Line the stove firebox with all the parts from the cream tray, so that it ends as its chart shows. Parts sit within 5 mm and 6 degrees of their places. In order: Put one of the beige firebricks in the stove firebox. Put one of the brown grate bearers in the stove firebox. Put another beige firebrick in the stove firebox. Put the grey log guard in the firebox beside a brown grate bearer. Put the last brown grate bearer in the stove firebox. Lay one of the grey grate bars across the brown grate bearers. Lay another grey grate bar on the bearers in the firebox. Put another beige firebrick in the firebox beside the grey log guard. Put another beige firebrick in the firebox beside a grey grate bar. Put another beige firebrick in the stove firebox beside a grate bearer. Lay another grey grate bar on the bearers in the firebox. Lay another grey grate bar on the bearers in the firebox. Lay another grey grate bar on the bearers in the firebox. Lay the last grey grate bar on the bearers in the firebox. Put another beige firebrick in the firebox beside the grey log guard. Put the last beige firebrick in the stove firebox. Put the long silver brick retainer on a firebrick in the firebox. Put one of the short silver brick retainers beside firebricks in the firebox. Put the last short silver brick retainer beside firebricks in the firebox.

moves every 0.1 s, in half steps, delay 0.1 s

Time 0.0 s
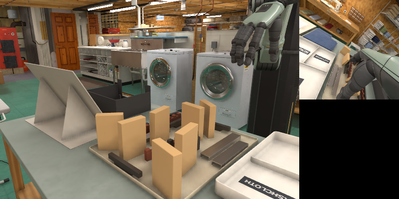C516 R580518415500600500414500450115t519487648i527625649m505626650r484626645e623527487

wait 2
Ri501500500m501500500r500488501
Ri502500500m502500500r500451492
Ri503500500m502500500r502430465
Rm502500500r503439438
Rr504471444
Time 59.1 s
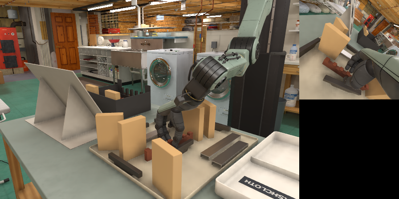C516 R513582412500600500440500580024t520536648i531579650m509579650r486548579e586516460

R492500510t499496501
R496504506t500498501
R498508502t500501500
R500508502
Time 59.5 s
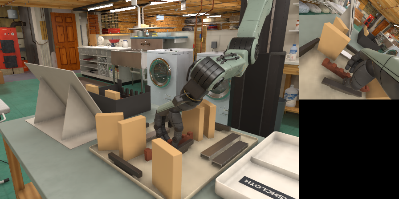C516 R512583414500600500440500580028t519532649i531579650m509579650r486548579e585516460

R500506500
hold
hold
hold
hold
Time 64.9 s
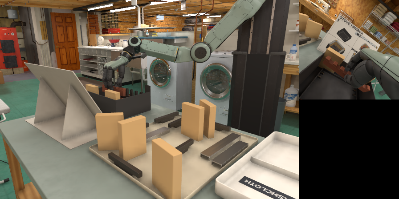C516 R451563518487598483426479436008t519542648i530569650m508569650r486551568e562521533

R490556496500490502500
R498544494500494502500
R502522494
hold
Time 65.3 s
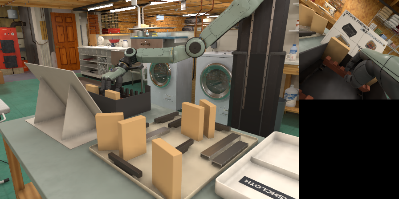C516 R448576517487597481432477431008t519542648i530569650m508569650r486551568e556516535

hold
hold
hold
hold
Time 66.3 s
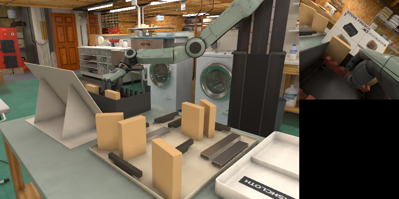C516 R449577517487597481432477430008t519542648i530569650m508569650r486551568e556516535

R502494500498502502500
R502494500498504504500
R502504500498504502500
R502516500
R498514502
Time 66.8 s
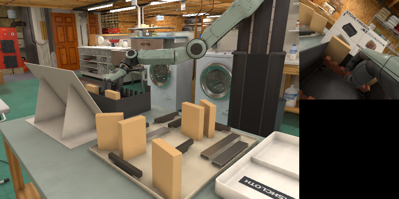C516 R449578517485597480431475432008t519542648i530569650m508569650r486551568e558517535

R496506506502500502500
R498502506504500504500
R502502500506500506500
R506502500506500504500
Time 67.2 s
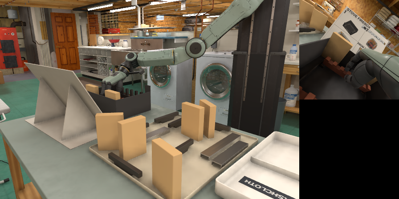C516 R448581517484597481431475432008t519542648i530569650m508569650r486551568e557516535

R510502504504500500500
R504504500508500492500
R496502492516500482500
R494504490518500480500
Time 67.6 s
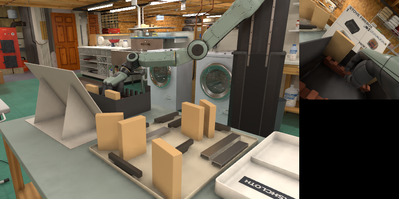C516 R448582518484598486431479431008t519542648i530569650m508569650r486551568e558518534

R492506492516500484500
R496502496510500490500
hold
R500500500
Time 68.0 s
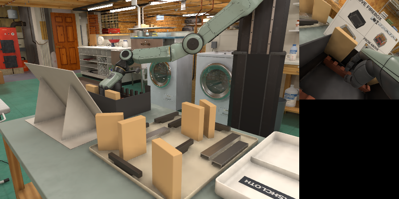C516 R448584516496600497429495430008t519542648i530569650m508569650r486551568e551511531

hold
R500504500t501526490i498486494m499486493
R500502500t500512496i499494498m500494497
Rt500499500i500501500m500500501
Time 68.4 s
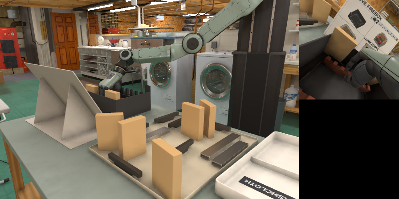C516 R448584516496600498429495430008t519542648i530569650m508569650r486551568e551511531

R502500502m500501500
Ri500501500
R502498502t500500499m500501499
Rt500498500i500501500m500501500
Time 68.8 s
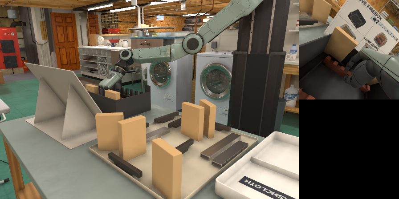C516 R448584516496600498429495430012t519540648i530571650m508571651r486551568e551511531

R502496500t500495500i500504499m500504499
R502490500t500496500i499504499
R500482500t500498500
R500472498i500501500m500502500r500498504
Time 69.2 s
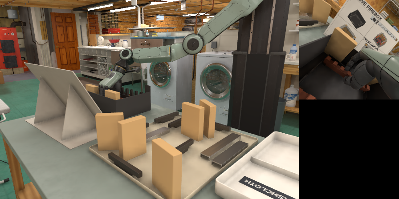C516 R448583517496600498429495430019t519537648i530575649m508574650r486551568e552512531

R502456498500506500500t500501501i501500501r500497507
R502440496500514498500r500498508
R502430488500524498500
R502426480500532500500r500500504
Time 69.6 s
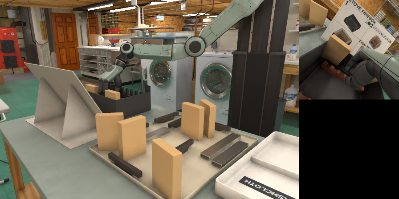C516 R448573516496600498426495433020t519537648i531576650m508576650r486549574e555515530

R504426474500536500500r500500503
R511432458500542498500t500499500
R519442440500548498500r500500502
R531458423502550498500
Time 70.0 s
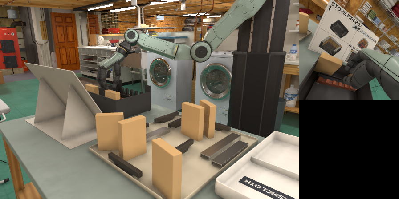C516 R449557510496600499410495457020t519537649i531576650m508576650r486549578e561521524

R544474407502552498500
R552488399500554498500
R554500397500554496500
R552510395502552496500
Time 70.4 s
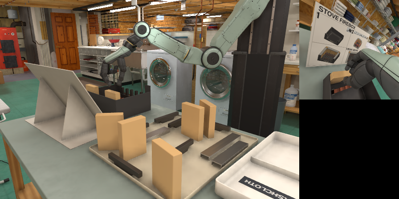C516 R458550492496600500400496496021t519536649i531576650m508576650r486549580e569528510

R550526395502552498500
R548540399500554498500
R546552403500552496500
R542560409500550496500
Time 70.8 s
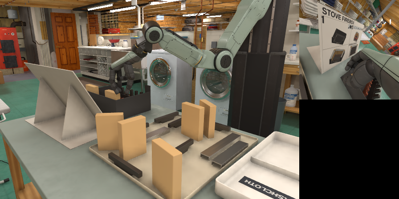C516 R470555469498600501407498537021t519536649i531576650m508576650r486549580e575529495

R537564417500548498500
R535562425500544500500
R529558438498534500500
R519554460498522500500
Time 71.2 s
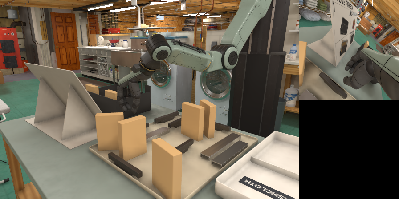C516 R479569451499600501427499568021t519536649i531576650m508576650r486549580e575523482

R510538482498510498500
R504516494
R500500500500500500500
hold
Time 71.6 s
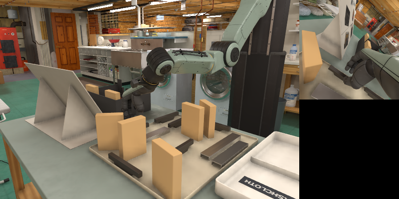C516 R482577445500600500434500575021t519536649i531576650m508576650r486549580e574520477

hold
R498514498t500497500i500503500m500502500
R496528496
R498530496m500502500
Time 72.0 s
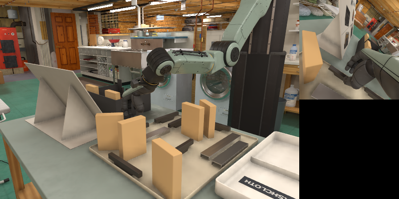C516 R482578445500600501434499576022t519536649i531576650m508577650r486549580e573520477

R500526498
R500514500
R500504500
hold
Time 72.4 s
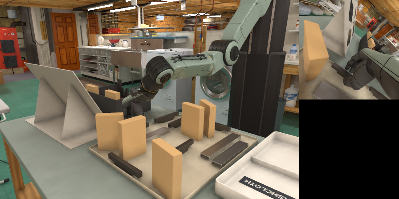C516 R481584444500600501434499576026t519533649i531579650m508579650r486549580e573519476

hold
R502498500t501503500i500497500m500498500
Rt501506500i500494500m500495500
Ri500494500
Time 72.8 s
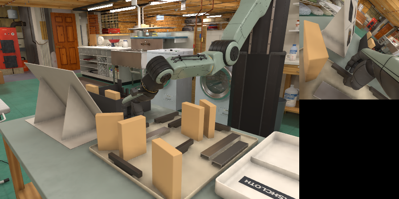C516 R481584444500600501434499575024t519534649i531577650m508578650r486549580e573519476

Rt500505500i500494500m500495500
Rt500504500i500494500m500495500
Rt500504500i500494500m500495500
Rt500502500i500499499m500495500
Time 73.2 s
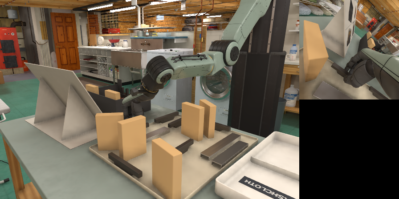C516 R481584445500600501434499576012t520540649i531571651m508571650r486549580e573519476

R502502500t501511496i499493497m500496497r500500499
R502502500t502523491i498488495m499491495r500500496
Rt504532486i497483493m499486492
Rt503531487r500500496
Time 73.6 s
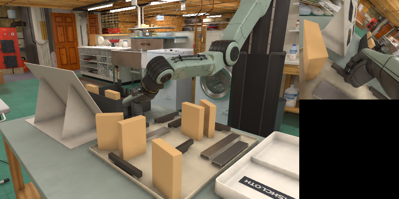C516 R481584445500600501434499576008t520542648i531570650m508570649r486549577e573519476

Ri496483493r500500497
R500498500r500500497
R500494500r500501497
R500488500r500501497
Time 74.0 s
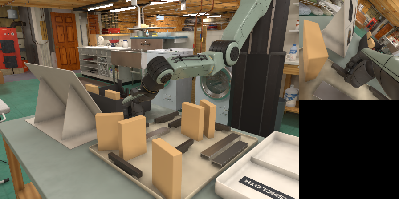C516 R482584445500600501434499576008t519543648i531569650m508570649r486549573e573519476

R500478500
R500466500r500501497
R500460500
R500472500
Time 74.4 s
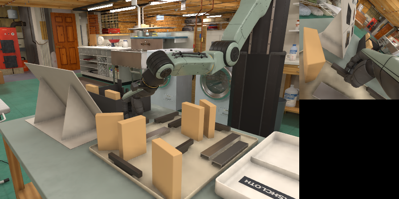C516 R482579445500600501434499575008t519543648i530569650m508570649r486550570e573520477

Rr500501498
hold
hold
R502474514
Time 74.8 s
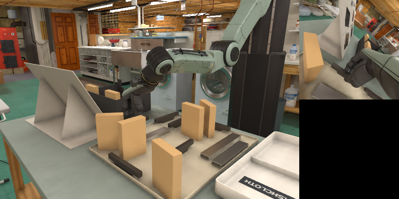C516 R481577445500600501434499575008t519543648i530569650m508570649r486551568e573520477

R501452532
R499442564
R498442592498498502500
R498444610
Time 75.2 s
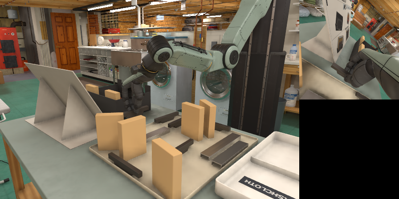C516 R481567455499600500434499575008t519543648i530569650m508570649r486551567e575523481

R500446620
R502448624502498500500
R502452624502498502500
R498468620
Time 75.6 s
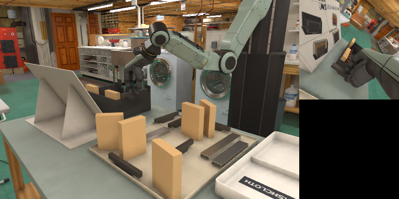C516 R481555481498600500433499574008t519543648i530569650m508570649r486551567e578530494

R492486612500498500500
R480514596
R469542575502500500500
R461568551
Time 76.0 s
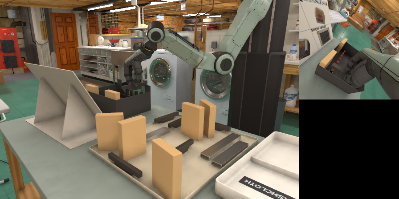C516 R478555505498600499432500573008t519543648i530569650m508570649r486551567e579533505

R459584533
R472578518502498502500
R486560508
R496534502
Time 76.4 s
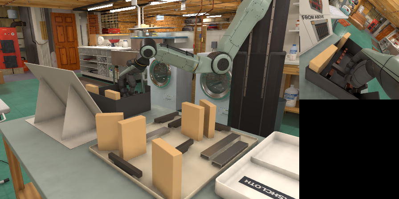C516 R470572512499600500431499573008t519543648i530569650m508570649r486551567e578533509

R500510498
hold
hold
R498504498
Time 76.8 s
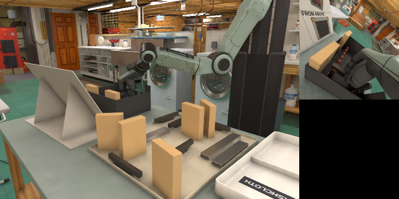C516 R470575512498600500431498573008t519543648i530569650m508570649r486551567e579534509

R496508498500502500500
R498508500
R500508500
R502508500
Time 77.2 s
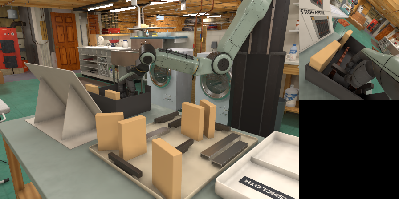C516 R469577512498600500432498573008t519543648i530569650m508570649r486551567e578533509

R502506498
R502506498
R500508500t505530488i497483494
hold
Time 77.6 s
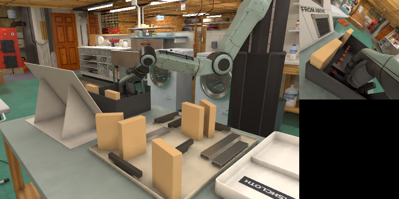C516 R470579511498600500432498573008t519543648i530569650m508570649r486551567e579534509

hold
hold
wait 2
R502500500
R502500502500500498500
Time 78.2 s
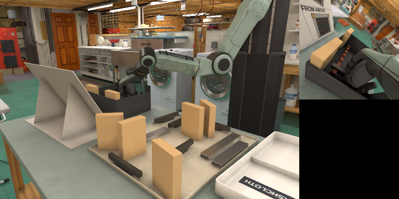C516 R470580511498600500432498573008t520543648i530569650m508570649r486551567e579534509

hold
hold
hold
Rt502516495i499491497m499492497
Rt500499500i500499500m500499500
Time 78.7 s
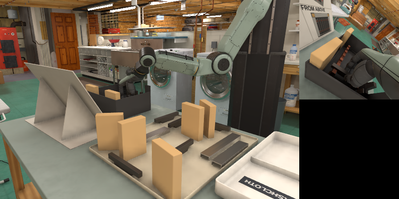C516 R470580512499600500432499573008t520543648i530569650m508570649r486551567e579534509

R500498500i500501500m500501500
hold
R500498498t500500499i500501500m500501500
R500496500i500501500m500501500
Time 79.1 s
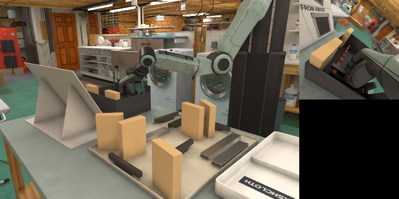C516 R470580512499600500432499573012t520540649i531571651m508571650r486551567e578533509

R500492500t500497500i499504500m500504500
R500488500t500497500m500503499
R500478500t500498500i500502500
R502468498500498500500i500501499m500499500r500498505
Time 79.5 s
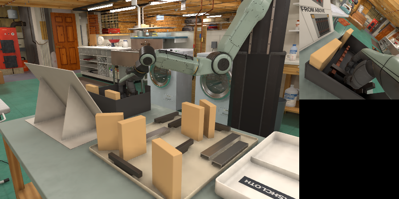C516 R470578512499600500432499573017t519538648i530574651m508575649r486551567e578533509

R500452492500486500500m500500501r500497508
R500440484500470500500t500500501r500498509
R504438472500454500500i501500500r500499507
R511444458500440498500
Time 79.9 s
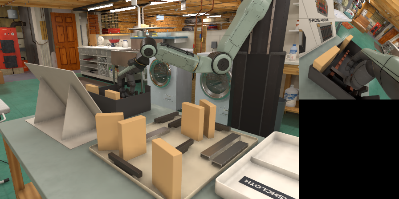C516 R470568510498600500424499565018t519537648i530575650m509575650r486548575e579534510

R521460446500436498500r500500503
R529476434500434500500
R535490425498432500500
R537500419498430498500
